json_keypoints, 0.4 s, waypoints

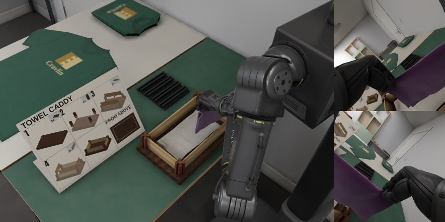R 328 -62 245, 39 0 -92, 92 1 39, 1, tips 13 24 105, 19 38 104, 4 39 105, -11 38 103, -23 40 92. L 324 127 245, 39 0 -92, -92 -2 -39, 0, tips 12 -27 104, 15 -40 105, 3 -41 105, -11 -38 103, -23 -40 92. Base. Camera -240 722 1106, 54 -40 -74, -60 -80 0
{"right": {"points": [281.2, -62.5, 356.1, 318.0, -62.4, 241.4, 337.6, -62.2, 249.6], "thumb": [12.6, 24.4, 104.6], "index": [19.4, 37.9, 104.0], "middle": [4.1, 38.7, 105.1], "ring": [-10.5, 38.1, 102.5], "little": [-22.8, 39.7, 91.7]}, "left": {"points": [278.1, 126.9, 355.7, 315.0, 127.2, 241.1, 333.8, 127.6, 249.0], "thumb": [11.7, -27.4, 103.7], "index": [14.5, -40.3, 104.6], "middle": [3.3, -40.6, 104.9], "ring": [-10.8, -38.2, 102.5], "little": [-23.2, -39.6, 92.0]}, "base": [0.0, 0.0, 0.000]}

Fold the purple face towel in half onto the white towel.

{"right": {"points": [279.3, -62.7, 356.5, 316.8, -62.6, 242.1, 335.2, -62.3, 249.9], "thumb": [14.3, 41.7, 99.6], "index": [16.4, 30.2, 100.1], "middle": [3.3, 35.0, 103.6], "little": [-22.7, 39.6, 91.7]}, "left": {"points": [276.3, 126.8, 356.2, 313.4, 127.3, 241.6, 332.1, 127.6, 249.5], "thumb": [14.5, -40.8, 99.3], "index": [16.6, -31.9, 101.4], "middle": [3.7, -36.6, 102.8], "little": [-23.2, -39.5, 92.0]}, "base": [8.1, 51.4, 0.150]}
